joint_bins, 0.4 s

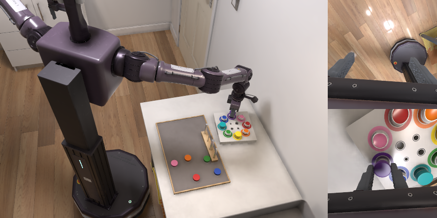R joints 63 74 -91 56 -63 9 -20, 397 -627 61, 0 0 -100, -100 -7 0, 33. L joints -20 124 16 103 -75 29 118, 437 421 343, 0 0 -100, 0 -100 0, 110. Torso joints 817. Base. Camera -688 -643 1302, 59 23 -77, 38 -92 2

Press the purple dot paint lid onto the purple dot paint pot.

124 125 127 124 132 130 128 54 128 128 128 128 128 128 128 255 128 128 128 128
